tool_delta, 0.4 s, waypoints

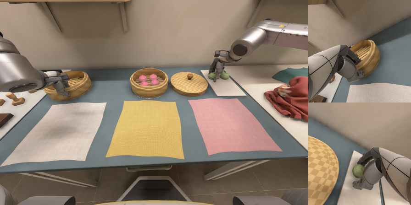R 349 328 535, 0 100 0, 17 0 99, 59, tips 12 13 134, 25 88 136, 7 89 136, -11 43 71. L -405 313 367, -10 98 19, 47 22 -86, 10, tips 16 -37 133, 24 -63 135, 6 -63 135, -11 -69 131. Base. Head 0 46. Camera 1156, 0 72 69, 100 0 0

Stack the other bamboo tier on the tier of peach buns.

R500500500500500500501t500500500i500500500m500500500r500500500 L506494467505500502490t503473488i498516493m500509496r500504499
